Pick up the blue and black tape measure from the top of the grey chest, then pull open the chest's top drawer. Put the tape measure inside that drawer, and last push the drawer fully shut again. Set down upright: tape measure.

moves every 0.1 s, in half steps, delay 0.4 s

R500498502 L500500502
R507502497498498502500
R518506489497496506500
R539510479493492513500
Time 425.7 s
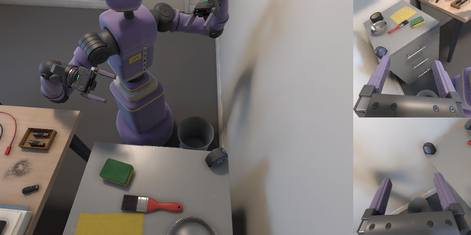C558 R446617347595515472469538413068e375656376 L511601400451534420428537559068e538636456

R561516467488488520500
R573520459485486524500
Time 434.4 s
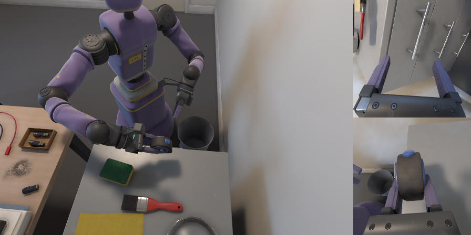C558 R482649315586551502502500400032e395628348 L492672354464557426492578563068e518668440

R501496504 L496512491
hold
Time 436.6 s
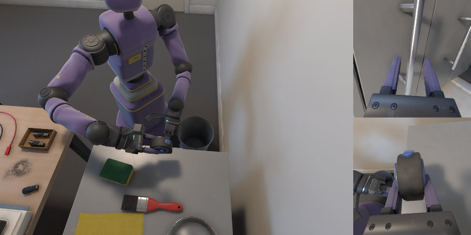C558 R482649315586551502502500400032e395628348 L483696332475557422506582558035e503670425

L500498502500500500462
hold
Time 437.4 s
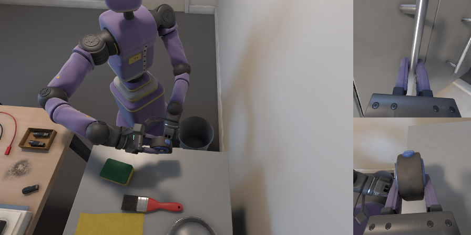C558 R482649315586551502502500400032e395628348 L482697330476557421505582558012e501670423

L501500516
L502500533
L503500556
L505500576500502500500
R499496506 L507500589e516522572
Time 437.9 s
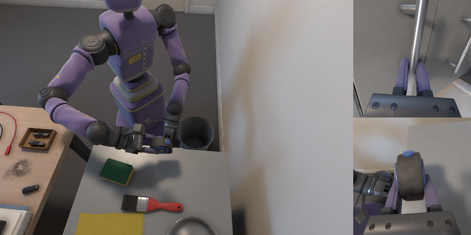C558 R482649315586551502502500400032e395628348 L482697330476557421505582558012e501670423

L506500593
L506502593
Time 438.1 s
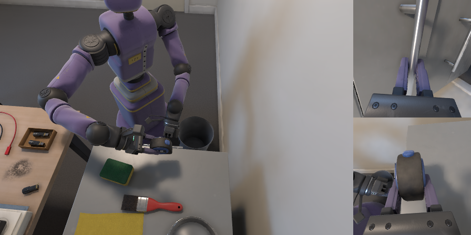C558 R482649314586551502502501400032e395628348 L482697332476557421505582558012e503671426

L507502591
R499496504 L505502587
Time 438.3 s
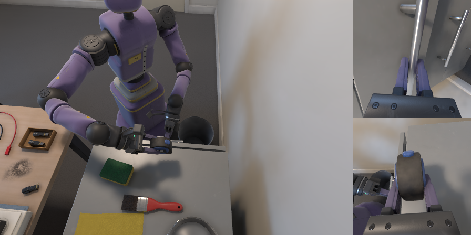C558 R482649315586551502502500400032e395628348 L483697344476557421505582558012e506676440

L505502576
L504502554
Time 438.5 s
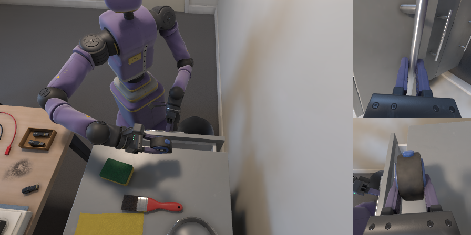C558 R482649315586551502502500400032e395628348 L484697355476557421505582557011e508677450

L500502531
L500502512
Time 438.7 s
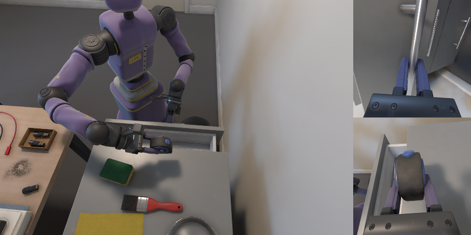C558 R482649315586551502502500400032e395628348 L485697365476557421505582557012e510676460

hold
hold
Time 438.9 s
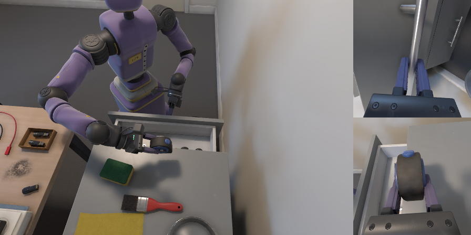C558 R482649315586551502502500400032e395628348 L486697372476557421505582557012e510675464

R503504517
R506512532
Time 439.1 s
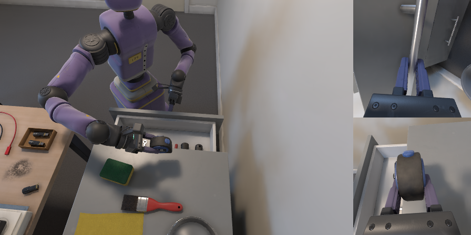C558 R482649315586551502502500400032e395628348 L486697375476556421505582557012e511674467

R512524551500498500500
R516534572500496500500
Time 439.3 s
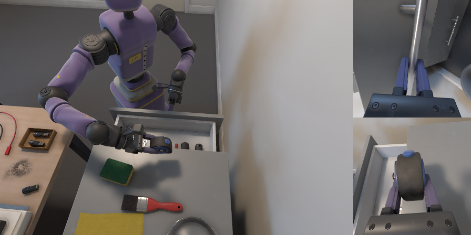C558 R482649315586551502502500400032e395628348 L486697375476557421505582557012e511674468

R516540583500496500500
R518544587500496500500
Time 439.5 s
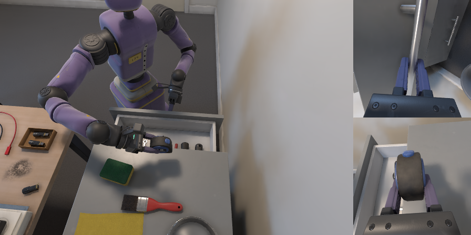C558 R482650316586551502502500400032e395628348 L486697375476557421505582557012e511674468

R518550585500496500500
R517554579
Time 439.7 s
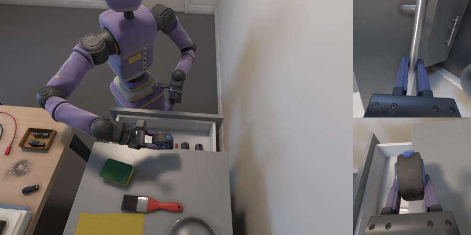C558 R483652321586551502502500400032e393629349 L486697375476557421505582557012e511674468

R514562566500496500500e520518494
R508570551
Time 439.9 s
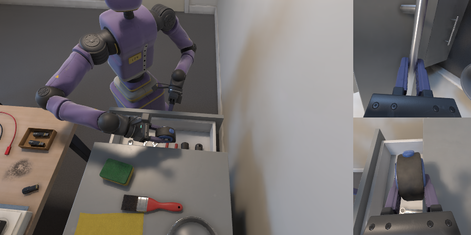C558 R486659332586551503504500400032e392630350 L486697375476557421505582557012e511674468

R504574531
R500578518
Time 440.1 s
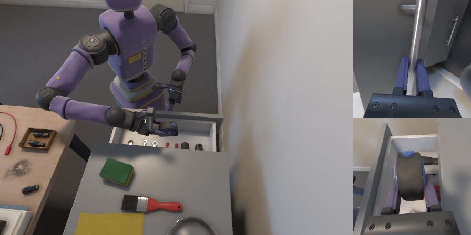C558 R488665341586551504505500400032e392632349 L486697375476557421505582557012e511674468

R500576512
R498568508
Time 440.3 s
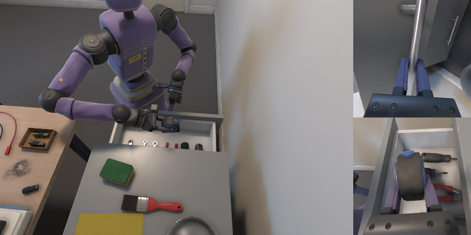C558 R489670346586551505506500400032e393633349 L486697375476557421505582557012e511674467

R497550506
R497532504
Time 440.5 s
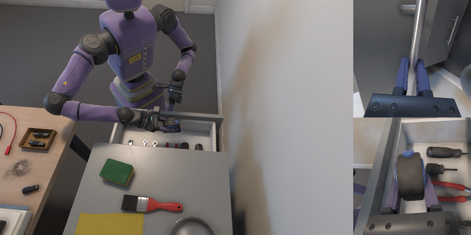C558 R489679349586551506506500400032e395637349 L486697375476557421505582557012e511674468

R500522502
R500516502
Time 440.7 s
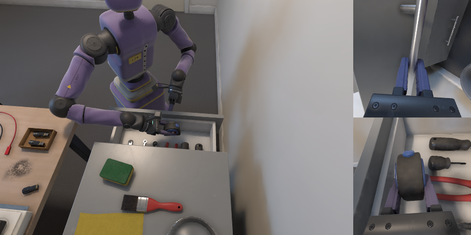C558 R489688350586551506507500400032e397642350 L486697375476557421505582557012e511674468

R501506504
R499504504
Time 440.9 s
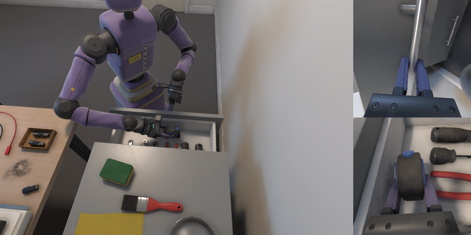C558 R489694351586551506507500400032e398645351 L486697375476557421505582557012e511674468

R499504504
hold
